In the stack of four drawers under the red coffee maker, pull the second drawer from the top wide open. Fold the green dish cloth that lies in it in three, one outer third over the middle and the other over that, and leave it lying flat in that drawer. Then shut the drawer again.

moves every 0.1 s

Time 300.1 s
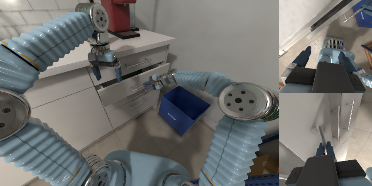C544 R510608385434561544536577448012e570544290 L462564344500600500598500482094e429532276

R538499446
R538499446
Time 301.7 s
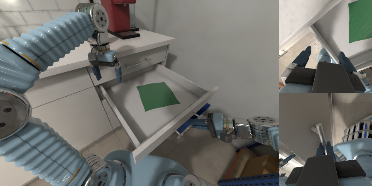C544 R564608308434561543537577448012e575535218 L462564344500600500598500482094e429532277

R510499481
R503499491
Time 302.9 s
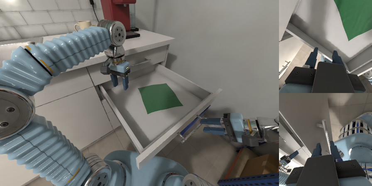C544 R571596302441569541539569439032e570536211 L477575341499600500588500453043e431532278

R502448506481514482500 L530521493500519499500
R498452514480515481500 L530521494500519499493
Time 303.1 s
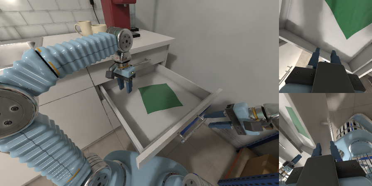C544 R572587303453581536540556427032e565536210 L482579340500600500582500443033e432532279

R494465529480514482500 L531521494500519499500
R490478543482513483497 L531521494500520500495
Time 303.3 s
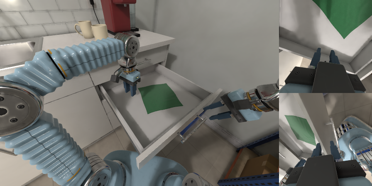C544 R571581309467590528539540417031e564534215 L488583339500600500574500433027e434532281

R487491552484512485500 L531521494500519500500
R485498555486511486500 L531521493500520500500
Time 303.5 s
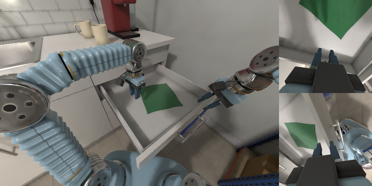C544 R568579319478595520535527410029e568531226 L494588338499600500564500424027e436532283

R485502555487510487500 L531521493501519499500
R485505555487509487497 L530521493501519499500
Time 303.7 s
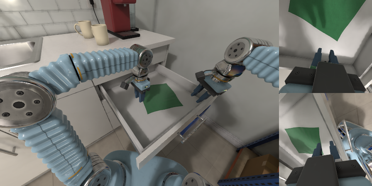C544 R566580330487598512531515406026e576531239 L500592337500600500554500416027e438532285

R487515550488509488500 L529521494500519499500
R488528543490508490500 L528520494500518500500
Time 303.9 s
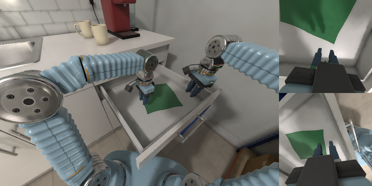C544 R564583339495600504526505404026e583534256 L506596335500600500543500410027e441533287

R492542528494505493500 L526518494500517500500
R495548513 L523515495500514500500
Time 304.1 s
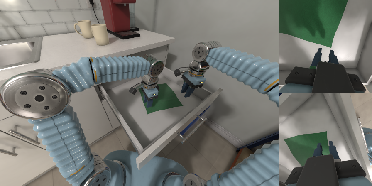C544 R562592344500600500524500403026e585538266 L511600334499600500533500406027e444533290

R498542502500500499500 L517511496500511499500
R499530500 L513507497500508499500
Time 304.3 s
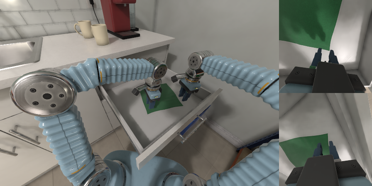C544 R562600344500600500524500403026e586539268 L514602334500600500526500404027e446534292

R499515499 L507504498
L503501499500502500500
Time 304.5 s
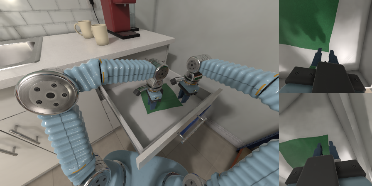C544 R562603344500600500524500403026e586539268 L515603333500600500524500403027e447534293

L500499499
hold
R500499500
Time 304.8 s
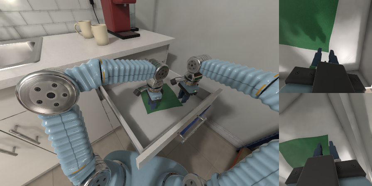C544 R562603344500600500524500403026e586539268 L515603333500600500523500403027e447534293

hold
hold
